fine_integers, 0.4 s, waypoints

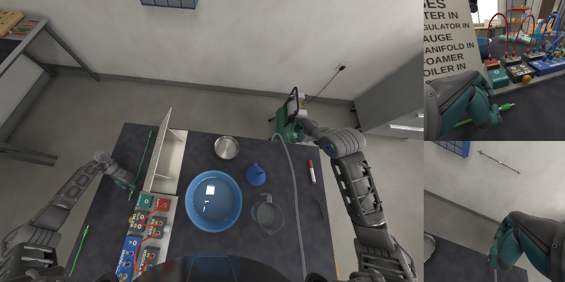R 469 -347 290, 4 16 -99, 97 -24 0, 12, tips 17 28 107, 17 66 107, 7 44 74, -10 41 66. L 250 452 47, -50 9 -86, 18 98 0, 9, tips 17 -30 106, 18 -64 108, 6 -43 74, -10 -40 67. Base. Head 0 69. Camera 216 0 856, 36 0 -93, 0 -100 0
46915,-34739,28988,-23938,-18665,-2008,1207,1733,2789,10664,1735,6634,10740,651,4359,7415,-1021,4054,6570,25026,45226,4655,-2351,-26007,-687,883,1730,-2995,10646,1752,-6406,10816,610,-4350,7407,-984,-4045,6663,0,0,0,4,11998

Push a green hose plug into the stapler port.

46927,-34754,29020,-23943,-18667,-2003,1156,1731,2796,10663,1723,6625,10732,650,4365,7432,-1024,4073,6491,25114,45062,4129,-1943,-26116,-588,855,1729,-3002,10645,1742,-6425,10831,602,-4358,7426,-988,-4063,6730,1,1,5,5,11996
